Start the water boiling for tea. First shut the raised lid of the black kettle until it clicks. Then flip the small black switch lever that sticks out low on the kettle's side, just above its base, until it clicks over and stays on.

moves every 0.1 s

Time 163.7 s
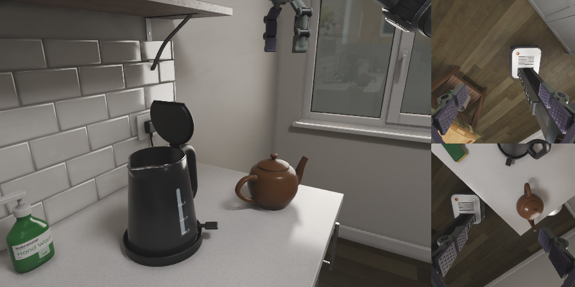C519 R532504396500600500474500597106e603481416 L594504207500600500474500597106e675450205

R502499499500500500460 L502499499
R493504502500502502460
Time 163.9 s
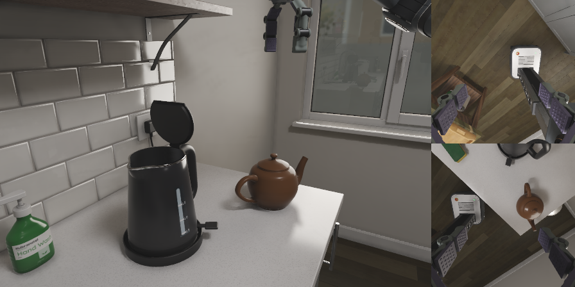C519 R532504396500600500474500597106e603481416 L594504207500600500474500597106e675450205

R481510506500505505460
R466519511500509508500 L501500500
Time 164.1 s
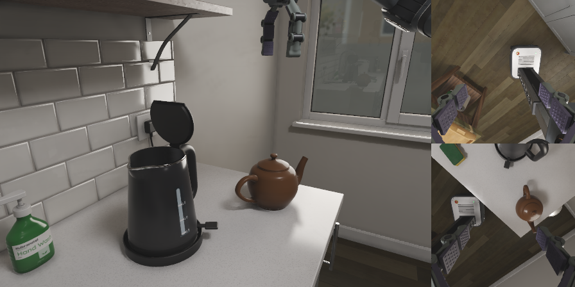C519 R529506397498600500477500597096e602481416 L594504207500600500474500597106e675450205

R455525514500511511460
R449530516500513513460
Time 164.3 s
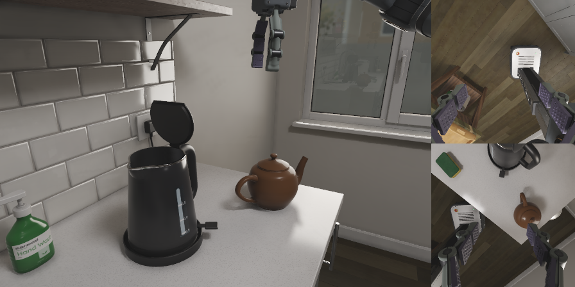C519 R521510399493600500483499599069e601481416 L594504207500600500474500597106e675449205

R447532517500513514460
R448533518500514514460 L502499499
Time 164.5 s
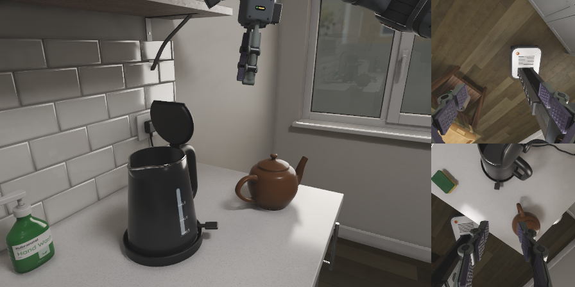C519 R512516402486599500490499600040e598481416 L593504207500600500474500597106e675449205

R449534519500514514460
R450535519500514514468
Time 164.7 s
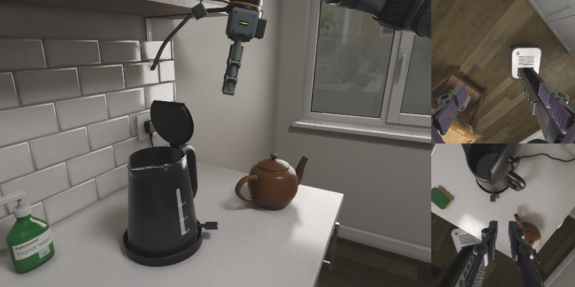C519 R504521405479598501498499600011e596481415 L594504207500600500474500597106e675450205

R450536518501514515500
R455533517501513514500
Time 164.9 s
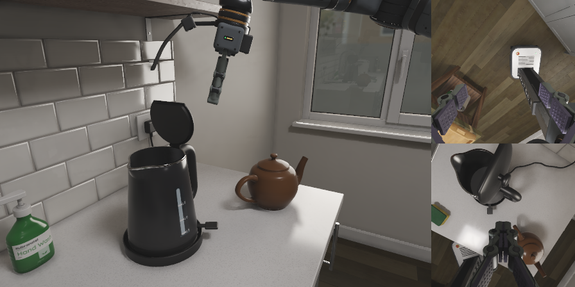C519 R498526407474597502504499600000e593480413 L594504207500600500474500597106e675450205

R462528515501511512500
R474519511500508509500
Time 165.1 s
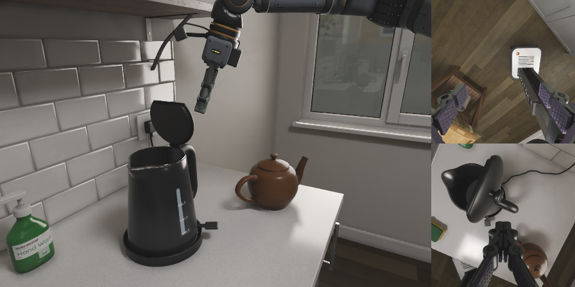C519 R491531409468595504511499599000e591479412 L594504207500600500474500597106e675450205

R485510506
hold
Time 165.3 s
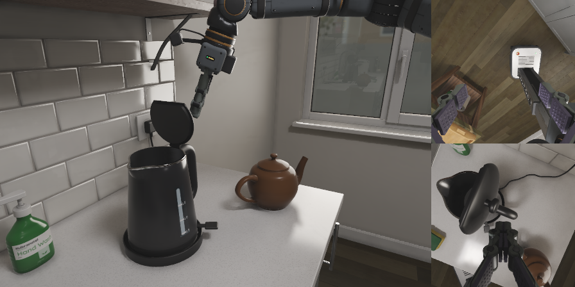C519 R487534411465593505514500599000e589479411 L593504207500600500474500597106e675450205

hold
hold
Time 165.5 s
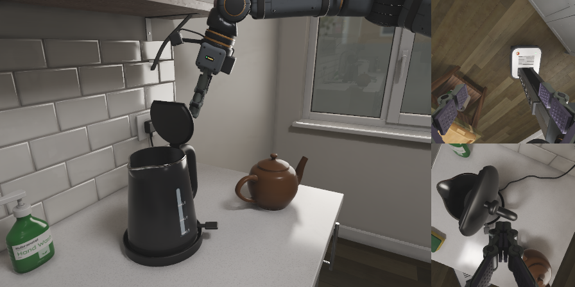C519 R487534411464593505515500599000e589479411 L594504207500600500474500597106e675450205

hold
R502499499
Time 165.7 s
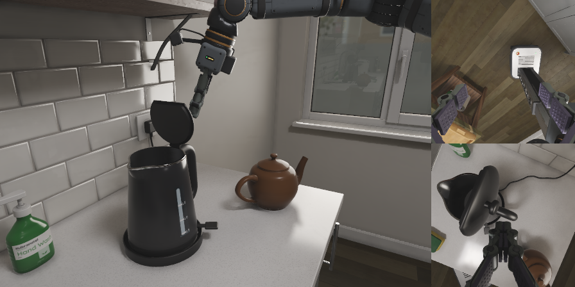C519 R487534411464593505514500599000e589479411 L594504207500600500474500597106e675450205

hold
R499500492
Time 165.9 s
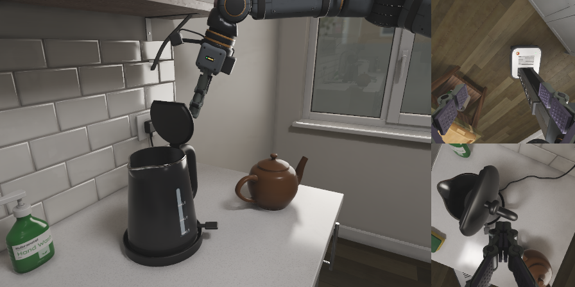C519 R487534411464593505514500599000e589479411 L594504207500600500474500597106e675450205

R494501482501500501500
R489501473501500502500
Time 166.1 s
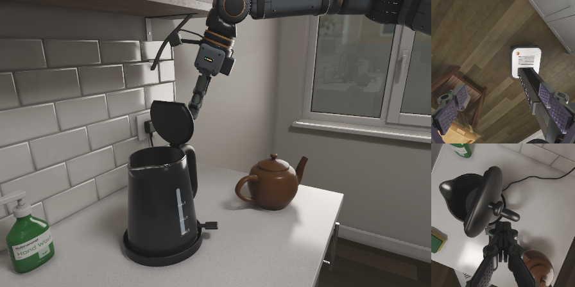C519 R486535408464593505515500599000e588477410 L594504207500600500474500597106e675450205

R485501468501500503500
R484503467500500503500
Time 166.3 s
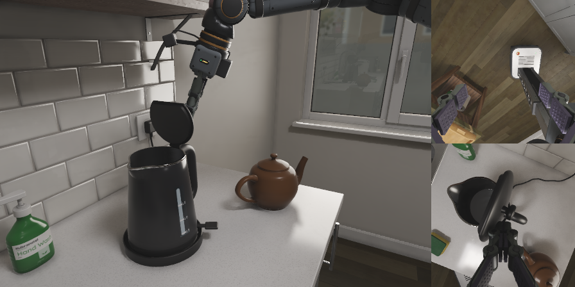C519 R483535403462592506515499599000e586473407 L594504207500600500474500597106e675450205

R483507468500500503500
R485512470500500503500
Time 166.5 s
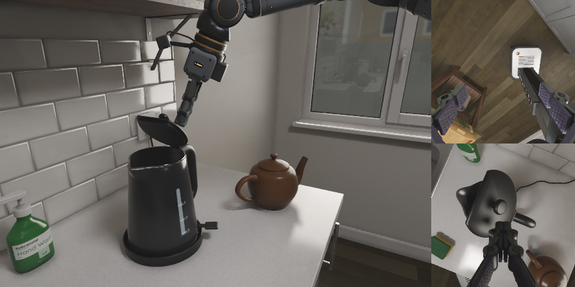C519 R481537398461592506515499599000e583470403 L594504207500600500474500597106e675449205

R486517474500500504500
R489520478500501504500
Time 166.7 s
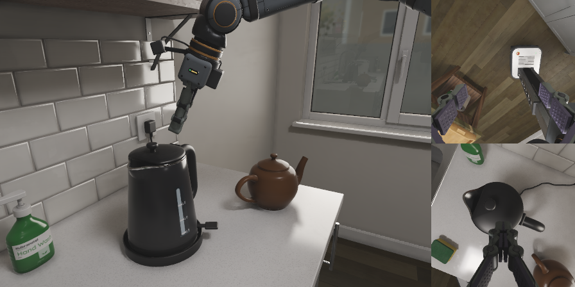C519 R478540394460591507515499599000e581467400 L594504207500600500474500597106e675450205

R492522483
R495521488500500503500
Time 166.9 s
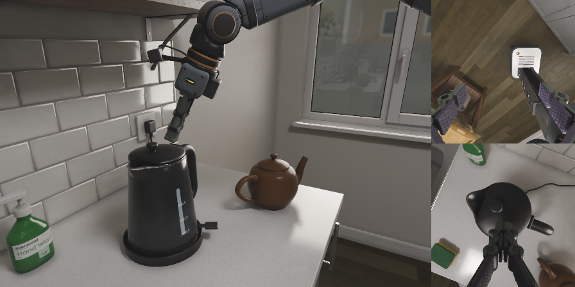C519 R477543391458591507516499599000e578467398 L594504207500600500474500597106e675450205

R498518492500500503500
R500515496500500504500
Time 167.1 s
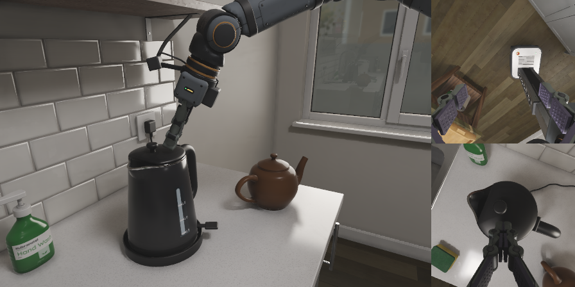C519 R476547390457590507516500599000e577467397 L594504207500600500474500597106e675450205

R501511498
R502507499500500503500
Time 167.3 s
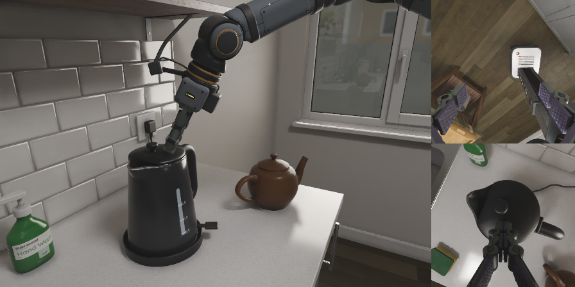C519 R476548389456589507516500599000e577468398 L594504207500600500474500597106e675450205

hold
hold
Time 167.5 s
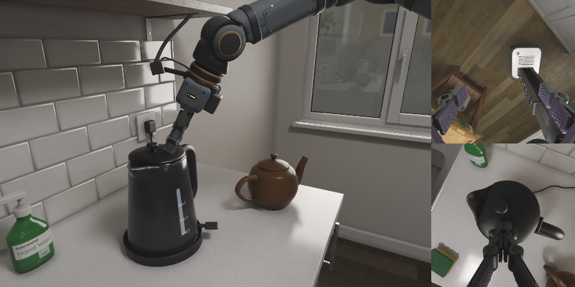C519 R476548389454588507516500599000e577469398 L594504207500600500474500597106e675450205

hold
hold
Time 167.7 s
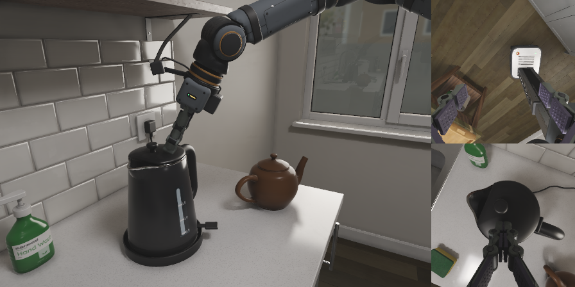C519 R476548389454588507516500599000e578469399 L594504207500600500474500597106e675450205

R513493500499501495500
R526485501498501491500
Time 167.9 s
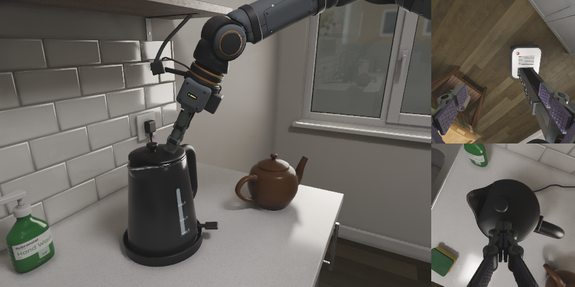C519 R478548389456589507516500599000e578469399 L594504207500600500474500597106e675450205

R541489503498501487500
R550502505497500486500
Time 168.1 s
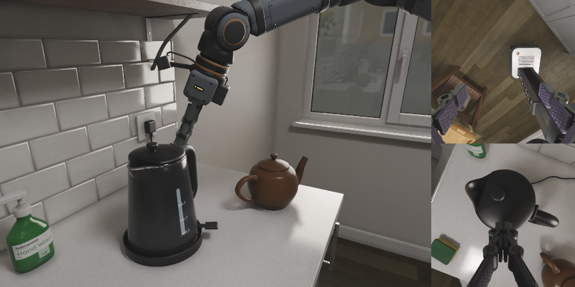C519 R484545390462592507517500599000e581470402 L593504207500600500474500597106e675450205

R547527506497500486500
R537548505498500488500
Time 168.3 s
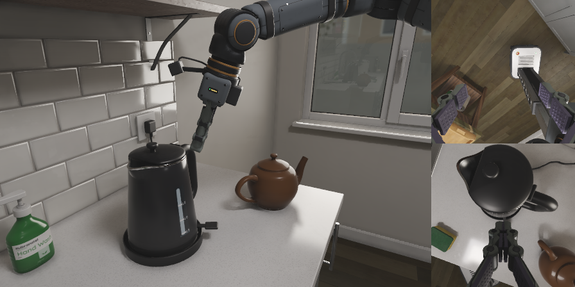C519 R490548391467594505516500599000e586475408 L594504207500600500474500597106e675450205

R524562504499499491500
R515569503500498495500
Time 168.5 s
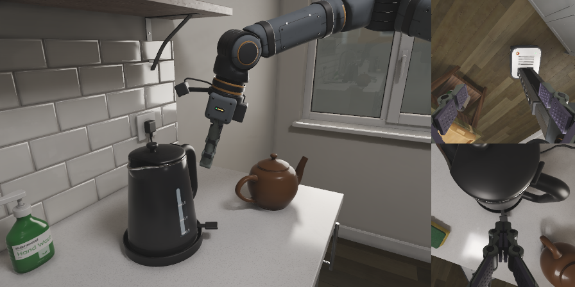C519 R495560392473596504516500599000e585481410 L594504207500600500474500597106e675450205

R508570501500497499500
R505568500500497502500
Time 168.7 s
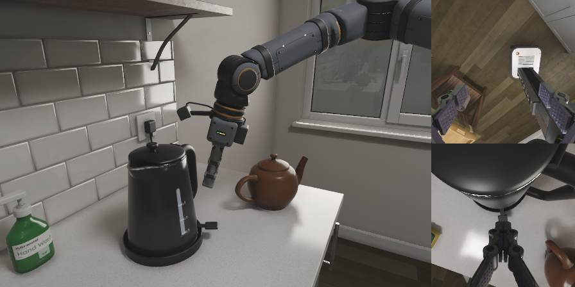C519 R495572392474596504514500599000e584485411 L593504207500600500474500597106e675450205

R503558500501497504500
R502546500501498505500
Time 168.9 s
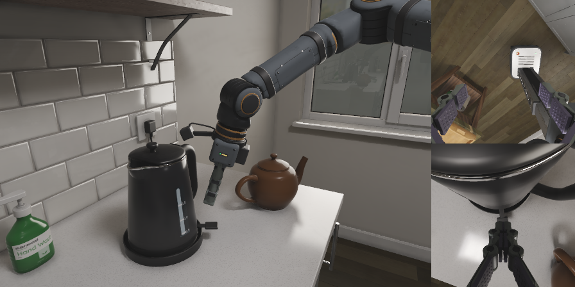C519 R496582393472596504513500599000e581487410 L594504207500600500474500597106e675450205

R501528499
R501514499
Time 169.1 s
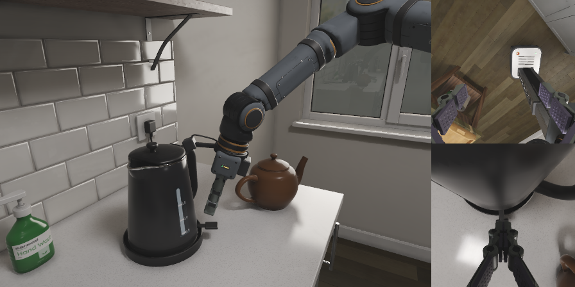C519 R496587393470595504512500599000e579487409 L594504207500600500474500597106e675450205

hold
hold
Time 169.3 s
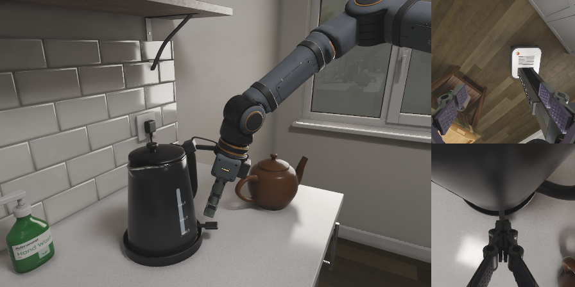C519 R496587393469595504512500599000e578487409 L594504207500600500474500597106e675450205

hold
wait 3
R502497499
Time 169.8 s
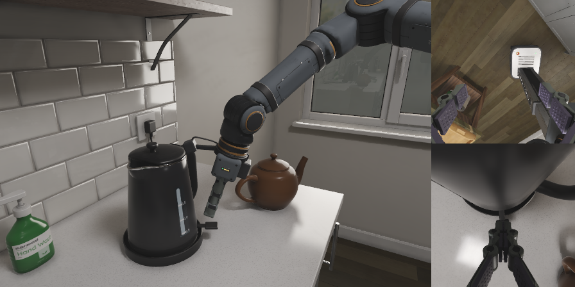C519 R496587393469595504512500599000e578487409 L594504207500600500474500597106e675450205

hold
hold
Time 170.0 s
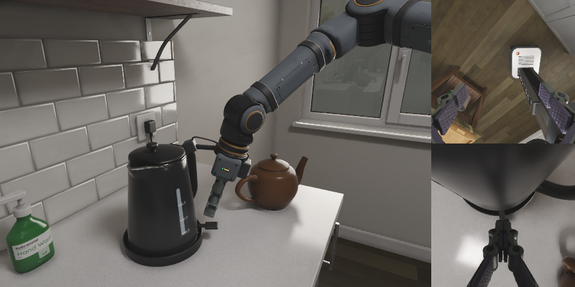C519 R496587392469595504512500599000e579488409 L594504207500600500474500597106e675450205

hold
hold
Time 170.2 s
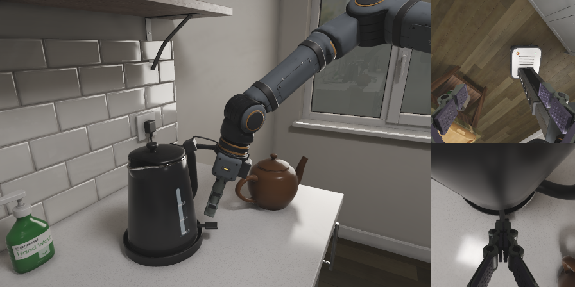C519 R496587392469595504512500599000e579488409 L594504207500600500474500597106e675450205

R501506501
R500514501
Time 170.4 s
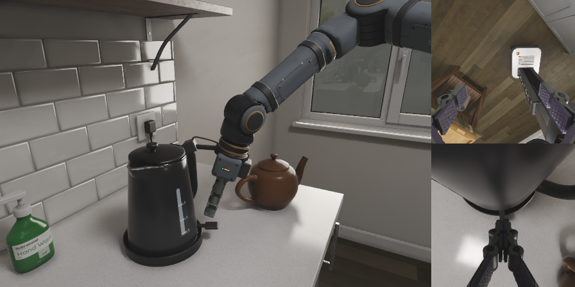C519 R496588393469595504512500599000e579488409 L594504207500600500474500597106e675450205

R500518501
R501518500
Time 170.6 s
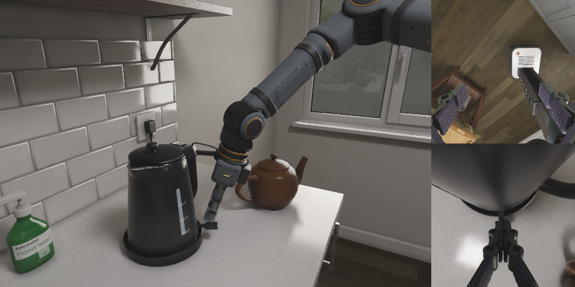C519 R496590393469595504512500599000e576487407 L594504207500600500474500597106e675450205

R501514500
R502512500
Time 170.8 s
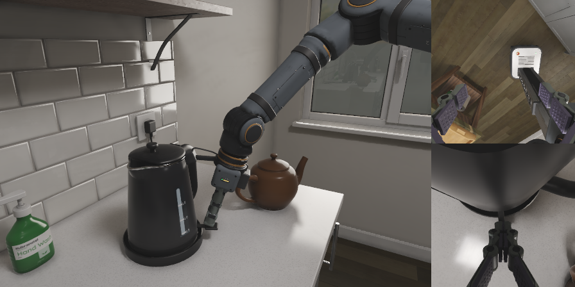C519 R495594393469595504512500599000e574487405 L594504207500600500474500597106e675450205

R502509500
R502507500
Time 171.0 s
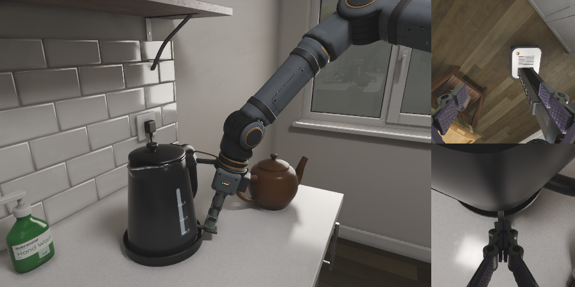C519 R496595393469595504512500599000e573487404 L594504207500600500474500597106e675450205

hold
hold
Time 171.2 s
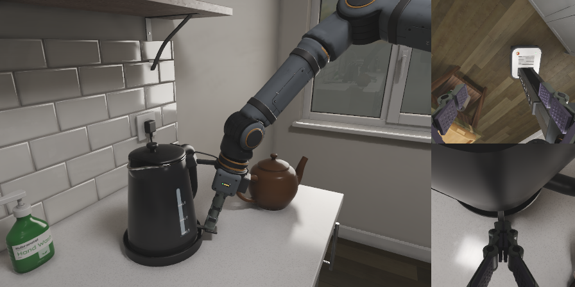C519 R496595393469595504512500599000e572487404 L594504207500600500474500597106e675450205

hold
hold
R503488500499499496540
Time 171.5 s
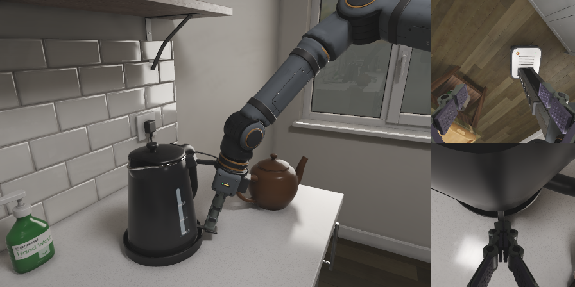C519 R496595393469595504512500599000e572486404 L594504207500600500474500597106e675450205

R506474499499498491540
R515458498498497486540
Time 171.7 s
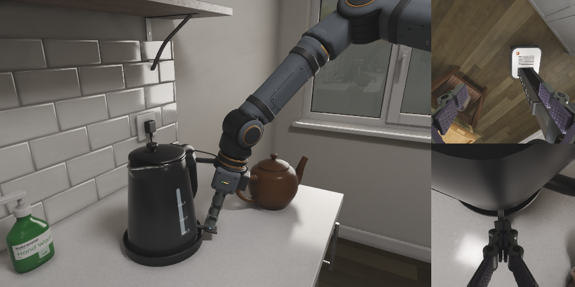C519 R496593393472596504512500599000e573486404 L594504207500600500474500597106e675450205

R525450495497496483540
R536450493497496481540
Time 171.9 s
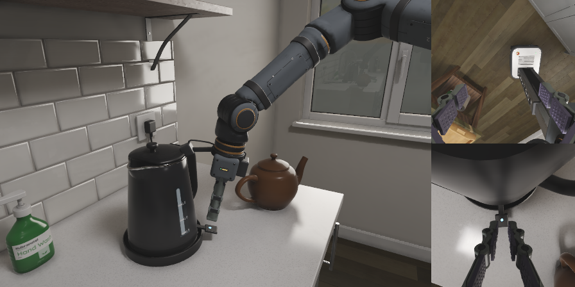C519 R498586393480598502510500600023e576484406 L593504207500600500474500597106e675450205

R543454492497495480540
R544461492498496481540
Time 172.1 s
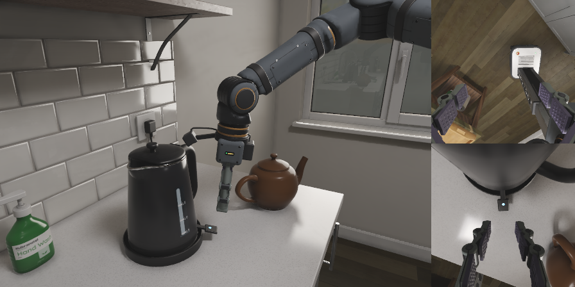C519 R504578392490600501508500600040e581485409 L594504207500600500474500597106e675450205

R540469493498496483540
R528480495499498488540
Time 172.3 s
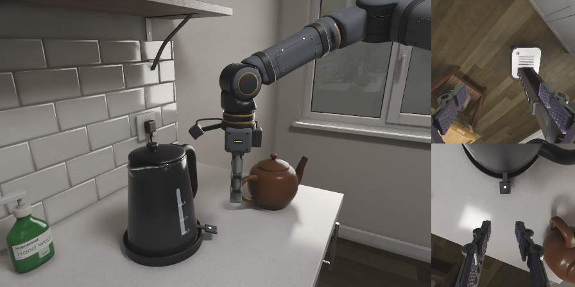C519 R511573391500600500505500600041e584487412 L594504207500600500474500597106e675450205

R517489497500498493540
R508495499500499496540
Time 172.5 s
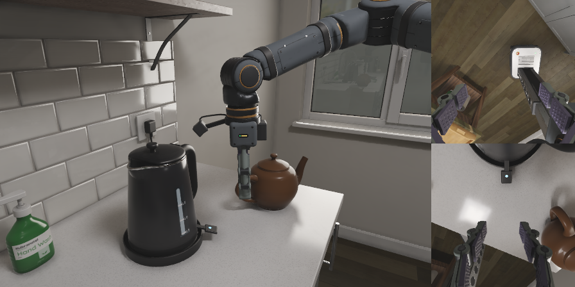C519 R514571390505600499504500600060e585488413 L594504207500600500474500597106e675450205

R504498500500500498540
R503498500500500499533
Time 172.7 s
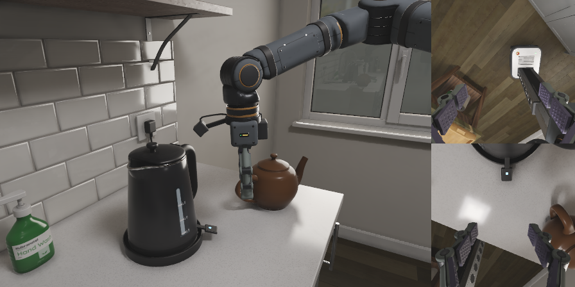C519 R515570390506600500504500600087e585487412 L594504207500600500474500597106e675450205

hold
hold
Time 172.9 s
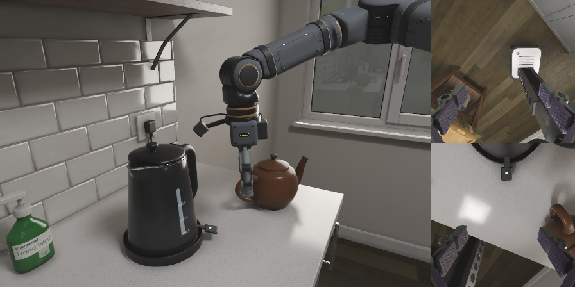C519 R515570390506600500504500600106e585487412 L594504207500600500474500597106e675450205

R502499500
hold
